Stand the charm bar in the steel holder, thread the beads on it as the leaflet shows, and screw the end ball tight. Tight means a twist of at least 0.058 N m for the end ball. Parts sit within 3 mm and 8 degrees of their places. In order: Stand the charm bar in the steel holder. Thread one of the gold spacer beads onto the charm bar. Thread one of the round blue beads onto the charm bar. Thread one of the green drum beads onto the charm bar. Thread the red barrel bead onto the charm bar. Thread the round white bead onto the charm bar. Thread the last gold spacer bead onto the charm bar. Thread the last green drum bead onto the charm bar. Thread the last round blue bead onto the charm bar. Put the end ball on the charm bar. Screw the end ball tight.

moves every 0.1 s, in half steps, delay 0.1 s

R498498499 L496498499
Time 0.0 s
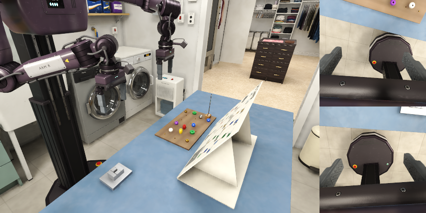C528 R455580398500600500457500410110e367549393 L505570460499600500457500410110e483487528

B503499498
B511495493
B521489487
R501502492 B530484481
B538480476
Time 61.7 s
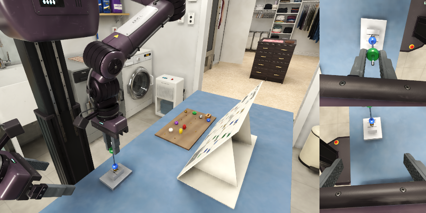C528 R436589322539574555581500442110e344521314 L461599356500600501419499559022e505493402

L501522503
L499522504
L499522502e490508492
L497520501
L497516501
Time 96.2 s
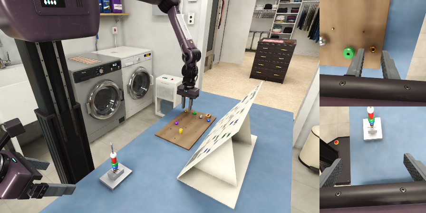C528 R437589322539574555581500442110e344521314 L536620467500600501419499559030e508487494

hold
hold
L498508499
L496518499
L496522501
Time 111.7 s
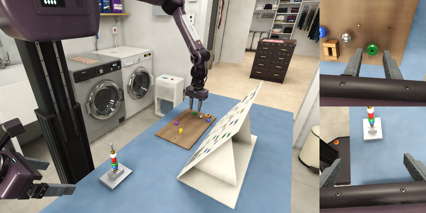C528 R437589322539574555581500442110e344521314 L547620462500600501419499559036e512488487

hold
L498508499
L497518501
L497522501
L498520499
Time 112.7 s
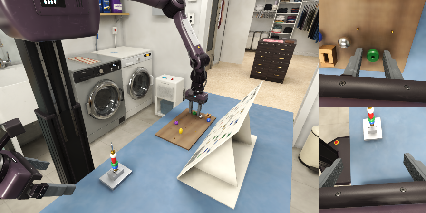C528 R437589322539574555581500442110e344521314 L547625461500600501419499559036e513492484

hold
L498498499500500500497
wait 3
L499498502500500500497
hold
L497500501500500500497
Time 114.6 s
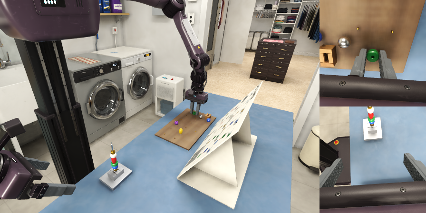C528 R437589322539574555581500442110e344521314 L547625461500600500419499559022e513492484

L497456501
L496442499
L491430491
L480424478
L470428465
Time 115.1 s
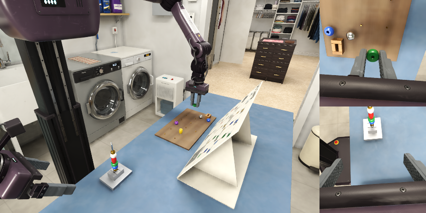C528 R437589323539574555581500442110e344521314 L546610460500600500419500559022e510484492

L461438453
L453452444
L449464439e506492494
L445476437e514494484
L444482435
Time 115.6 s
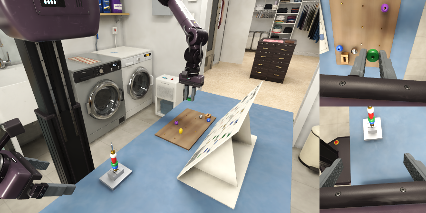C528 R437589322539574555581500442110e344521314 L534596446500600500419500559022e507479497

L441486436
L441486436
L443484437
L446482434
L444482433
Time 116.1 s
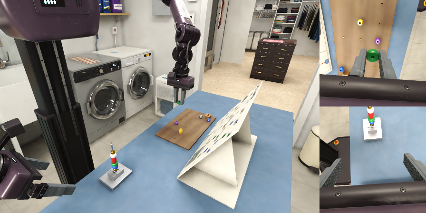C528 R437589322539574555581500442110e344521314 L519592428500600501419500559022e512480490

L445482431e532504437
L444484433
L442482432
L441484436
L442484439
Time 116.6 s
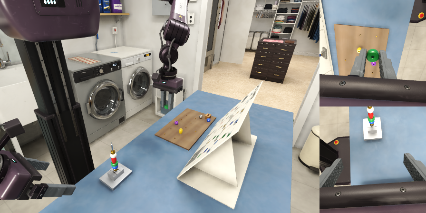C528 R437589322539574555581500442110e344521314 L504588409500600501419499559022e519482474

L443482437
L442482434e513504410
L444484435
L446484435
L446484435
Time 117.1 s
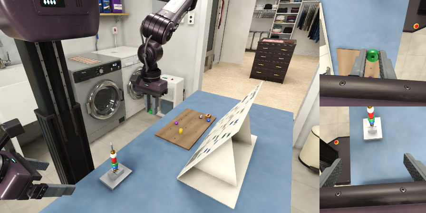C528 R436589322539574555581500442110e344521314 L489584390500600501419499559022e523485451

L445482437e490488404
L444482439e485472400
L447482438e478466402
L444484439e471480410
L443488437
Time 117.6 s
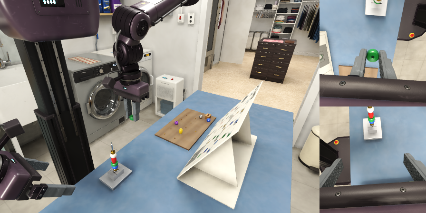C528 R436589322539574555581500442110e344521314 L474579372500600501419500559022e520481425

L443498437
L446510440
L458524454
L473534472
L489536488
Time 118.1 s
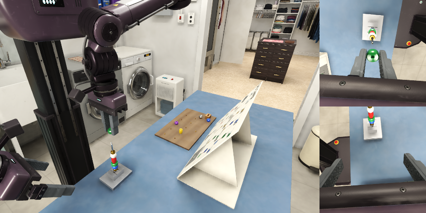C528 R436589322539574555581500442110e344521314 L461582356500600501419499559022e509485406

L499528497
L501514503
L499504504
hold
hold
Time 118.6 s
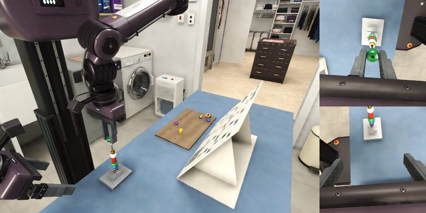C528 R437589322539574555581500442110e344521314 L460587355500600501419499559022e507488404

L499498502
hold
L501498504
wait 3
L501500503
L503502503
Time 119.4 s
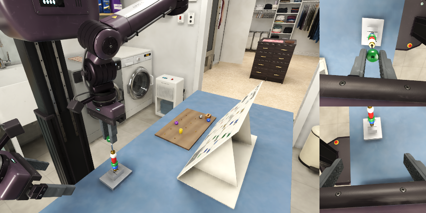C528 R436589322539574555581500442110e344521314 L460587355500600501419499559022e507488404

L503504503
L501504503
L499504504
L499504504
L501504503
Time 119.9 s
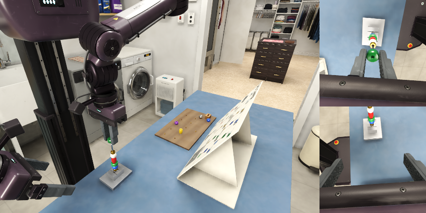C528 R436589322539574555581500442110e344521314 L461588355500600501419499559022e507489404

L501504503
L499506504
L499508504
L499510502
L501512503e496500494
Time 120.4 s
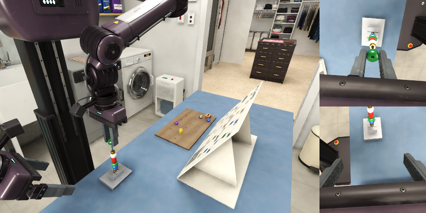C528 R436589322539574555581500442110e344521314 L461590356500600501419499559022e507490404

L501514503
L499516502
L497520501
L499520504
L499514504
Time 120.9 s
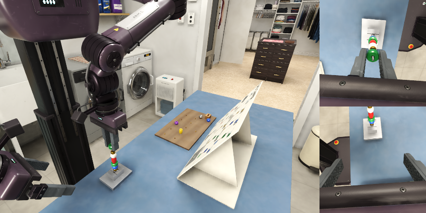C528 R436589322539574555581500442110e344521314 L461595355500600501419499559022e506492403

L499510502
hold
hold
hold
L499498504500500500512
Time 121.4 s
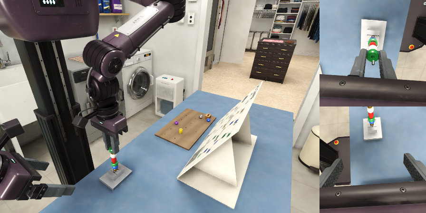C528 R436589322539574555581500442110e344521314 L461598355500600501419499559022e505493403

hold
hold
hold
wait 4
L507492511
L513484519
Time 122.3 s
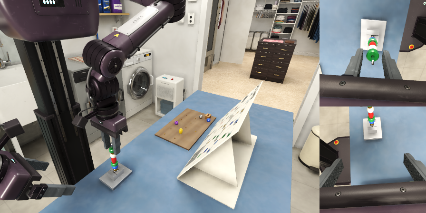C528 R436589322539574555581500442110e344521314 L460598355500600501419499559034e505493403

L522476530
L528472541
L539470553
L551470561e541468560
L559484562e538468563
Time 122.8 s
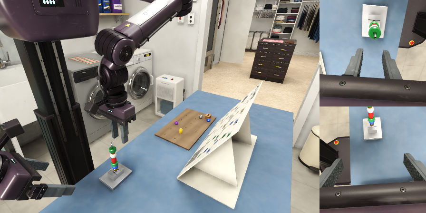C528 R436589322539574555581500442110e344521314 L467591364500600501419499559034e513489412

L565498559e534480570
L565506558e528486573
L566508560
L567512558
L568514556
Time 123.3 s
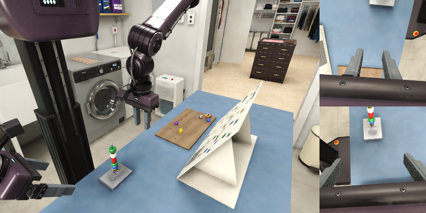C528 R436589322539574555581500442110e344521314 L485591380500600501419499559034e522483432

L570512557
L568510556
L568510556e503482560
L570510555e498494563
L570512555e494508570
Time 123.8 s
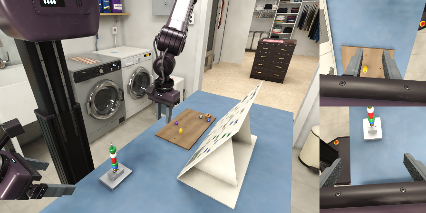C528 R436589322539574555581500442110e344521314 L504594395499600501419499559034e524480451

L569514559
L569512559e489504558
L569512559e487510551
L567512558
L566510556
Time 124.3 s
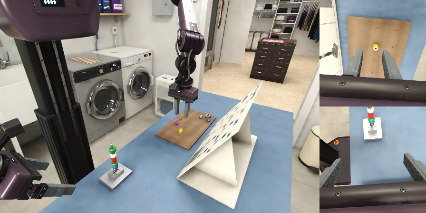C528 R437589322539574555581500442110e344521314 L523598411499600501419499559034e521481469

L566510554
L569512553
L569514553
L566514554e494512511
L566514556
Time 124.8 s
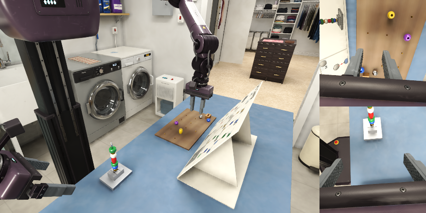C528 R437589322539574555581500442110e344521314 L542601425499600501419499559034e519482476

L565518558
L561528552
L550540546
L535548533
L521548520
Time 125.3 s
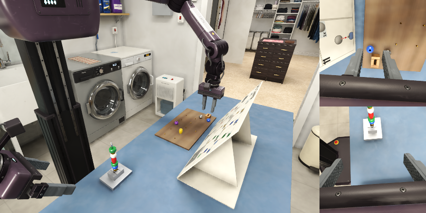C528 R437589322539574555581500442110e344521314 L559609440499600501419499559034e519486475

L508540507
L501528503
L500514500
L497504501
hold
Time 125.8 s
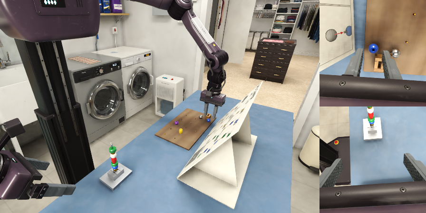C528 R437589322539574555581500442110e344521314 L563619443499600501419499559034e519493469

hold
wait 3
L496496499
hold
hold
hold
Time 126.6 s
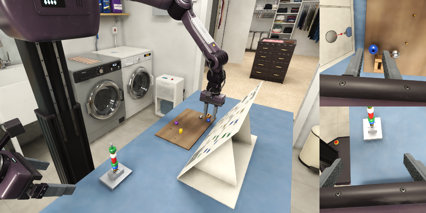C528 R437589322539574555581500442110e344521314 L562619442500600501419499559034e519493469

L497504501
L497508501
L496514501
L496516501
L497518501
L497516501
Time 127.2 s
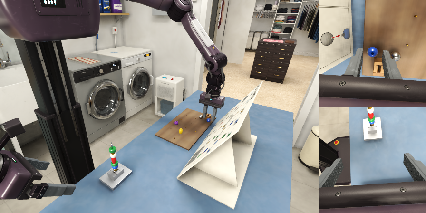C528 R437589322539574555581500442110e344521314 L562622442499600501419499559034e519495468

L497514501
L498510499
L497504501
hold
hold
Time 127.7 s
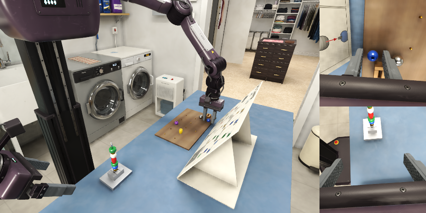C528 R437589322539574555581500442110e344521314 L562625442500600501419499559034e518498466

hold
L497498501501500498497
hold
hold
hold
hold
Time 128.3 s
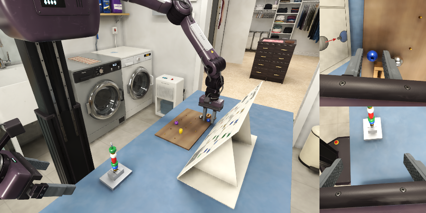C528 R437589322539574555581500442110e344521314 L562625442500600501419500559034e518498466

L499498502500500500497
hold
L498498499500500500497
hold
L497498501500500500497
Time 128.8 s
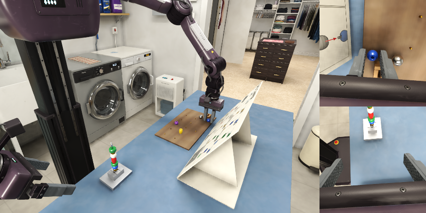C528 R437589322539574555581500442110e344521314 L562625442500600501419500559025e518498466

L497498501
L497498501500500500497
hold
L497498501500500500497
hold
hold
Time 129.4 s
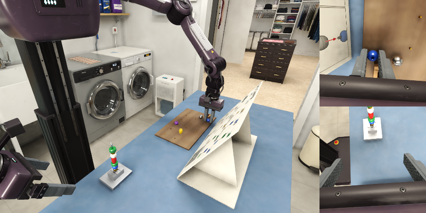C528 R437589322539574555581500442110e344521314 L562625442500600501419499559019e518498466

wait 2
L498486499
L498472499
L500458500e503468516
L498446499e507464517
L490432492e504456527
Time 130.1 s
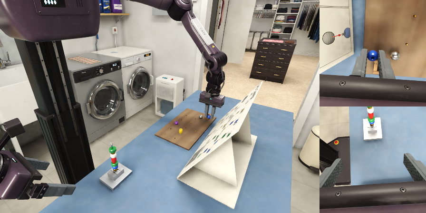C528 R437589322539574555581500442110e344521314 L562619442500600501419499559019e519494469

L478424484
L465426473
L453436463
L445450456
L441464451
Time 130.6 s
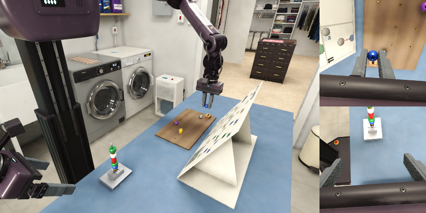C528 R437589323539574555581500442110e344521314 L554600435500600501419500559019e517482479

L439474448
L438480446
L435482447e508496484
L434480446e511496474
L433480448e511498474
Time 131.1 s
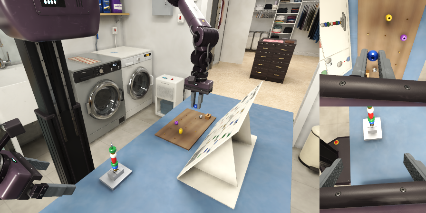C528 R437589322539574555581500442110e344521314 L537594421500600501419500559019e518481478

L431482447e512498470
L433484448
L434484446
L434486446
L435484447
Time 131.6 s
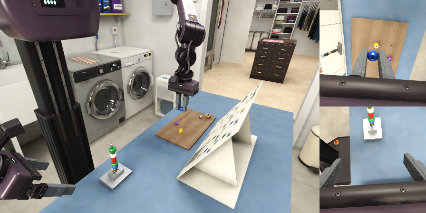C528 R436589322539574555581500442110e344521314 L519589406500600501419499559019e521481470

L434482446
L432482446e509506435
L434482446e508502433
L435480447e504504432
L435482447e500508430
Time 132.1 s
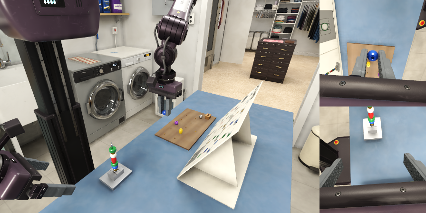C528 R436589322539574555581500442110e344521314 L501585390500600501419500559019e523482454

L435486449e496508425
L435486447e492506423
L435484447e487500420
L435484449e482484414
L435482449e476484414
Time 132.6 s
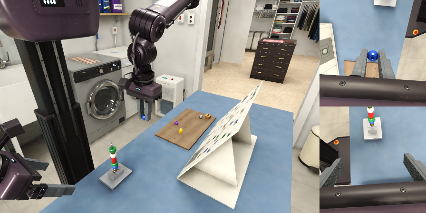C528 R436589322539574555581500442110e344521314 L484581375500600501419499559019e522484433

L437484449e473494423
L435490449e465494421
L433500448e461492422
L436510451e458498429
L453524463
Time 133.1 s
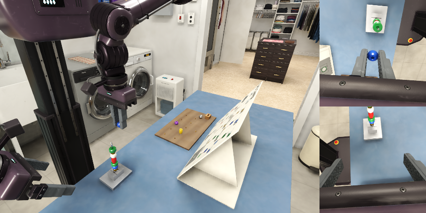C528 R436589322539574555581500442110e344521314 L466579360500600501419499559019e513481411

L470538477
L486536491
L497528501
L503514505
hold
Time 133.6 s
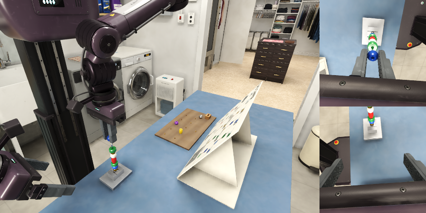C528 R436589322539574555581500442110e344521314 L460587355500600501419499559019e507486402

L499498502
hold
hold
hold
L501500504
L502500507
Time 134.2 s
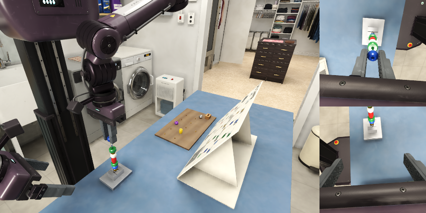C528 R436589322539574555581500442110e344521314 L460587355500600501419499559019e507486402

hold
hold
hold
L499500502
L499502502
L499502504
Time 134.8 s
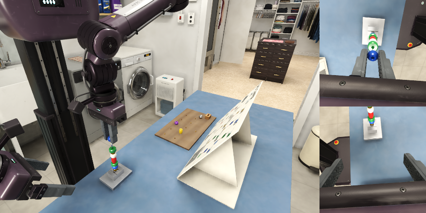C528 R436589322539574555581500442110e344521314 L461588355500600501419499559019e507486403

L499504504
L499504504
L499504504
L499504504
L501506504
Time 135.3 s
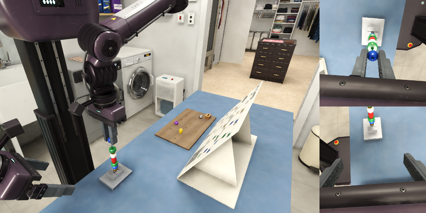C528 R436589322539574555581500442110e344521314 L460589355500600501419499559019e507487403

L501506503
L501506503
L499508502
L499510504
L501514504
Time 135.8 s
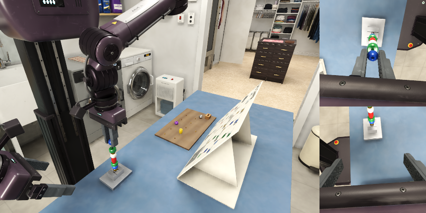C528 R436589322539574555581500442110e344521314 L461591356500600501419499559019e506488403

L501514504
L499512504
L499510502
hold
hold
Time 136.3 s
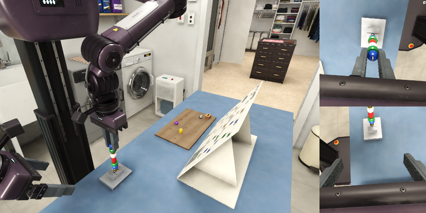C528 R436589322539574555581500442110e344521314 L461595356500600501419499559019e506490403

hold
L499498504498500499514
hold
hold
hold
hold
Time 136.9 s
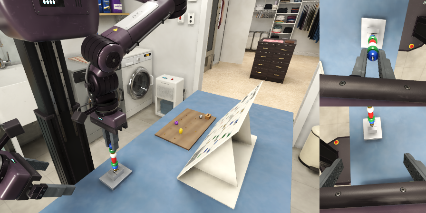C528 R436589322539574555581500442110e344521314 L461595356500600501419500559022e506490403

hold
hold
hold
L507494511
L514488522
L523480533
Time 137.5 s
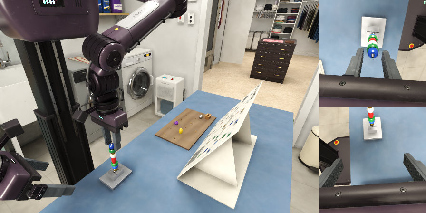C528 R436589322539574555581500442110e344521314 L462594357500600501419500559033e506490403

L532474542500498500500
L540476556500488500500e538474551
L548480565500480500500
L553492568502474501500
L556502567502470501500
